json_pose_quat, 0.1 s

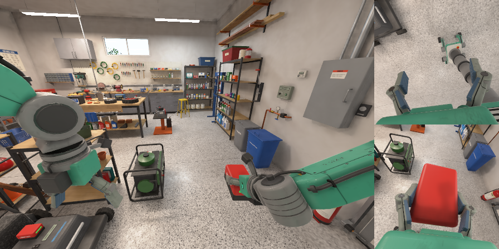R 498 -201 263, 81 0 -59, 0 -100 0, 77. L 338 226 352, 0 0 -100, 0 -100 0, 116. Base. Head 0 22. Camera 139 -3 633, 93 0 -38, 0 -100 0
{"right": {"position": [0.498, -0.201, 0.263], "rotation": [0.000, 0.892, -0.001, 0.453], "gripper": 0.077}, "left": {"position": [0.338, 0.226, 0.352], "rotation": [0.001, -1.000, 0.000, 0.002], "gripper": 0.116}, "base": [0.000, 0.000, 0.000], "head": [0.000, 0.384]}

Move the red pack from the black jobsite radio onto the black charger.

{"right": {"position": [0.495, -0.200, 0.266], "rotation": [0.001, 0.891, -0.001, 0.455], "gripper": 0.068}, "left": {"position": [0.336, 0.227, 0.352], "rotation": [0.000, -1.000, 0.000, 0.001]}, "base": [0.004, -0.002, 0.000], "head": [-0.001, 0.383]}
